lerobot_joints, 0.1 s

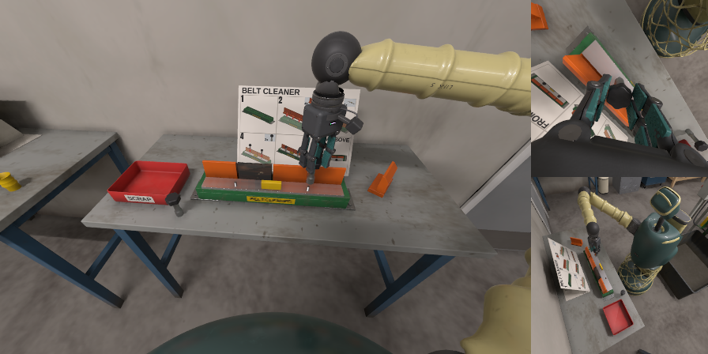R joints 123 54 83 126 117 94 -132, 533 -179 975, 0 0 -100, -41 91 0, 38. Torso joints 431. Camera 134 -9 1287, 74 -7 -67, -10 -99 0
{"j1.pos": 122.5, "j2.pos": 54.2, "j3.pos": 82.7, "j4.pos": 126.3, "j5.pos": 116.6, "j6.pos": 94.4, "j7.pos": -132.0, "grip.pos": 34, "t1.pos": 431.1}

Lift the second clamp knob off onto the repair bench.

{"j1.pos": 123.2, "j2.pos": 56.4, "j3.pos": 82.9, "j4.pos": 128.1, "j5.pos": 117.2, "j6.pos": 95.0, "j7.pos": -132.2, "grip.pos": 25, "t1.pos": 431.1}
